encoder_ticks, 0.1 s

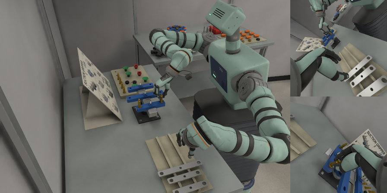R joints 114 29 -72 109 105 -115 135, 443 85 135, 1 0 -100, 99 12 1, 6, tips 11 30 104, 18 49 105, 2 47 104. L joints 35 85 3 89 164 -124 -20, 439 421 144, 0 0 -100, -13 99 0, 44, tips 13 -11 105, 17 -67 106, 3 -68 105. Torso joints 178. Base. Camera 656 911 750, -13 -80 -58, -98 18 -3
3341,2373,1234,3286,3240,736,3585,6,11,30,104,18,49,105,2,47,104,2444,3019,2080,3060,3920,640,1820,44,13,-11,105,17,-67,106,3,-68,105,178,0,0,2048

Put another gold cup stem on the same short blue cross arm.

3341,2373,1235,3287,3241,736,3585,3,11,31,104,17,49,105,3,47,104,2444,3019,2080,3060,3920,640,1820,44,13,-11,105,17,-67,106,3,-68,105,178,0,0,2048
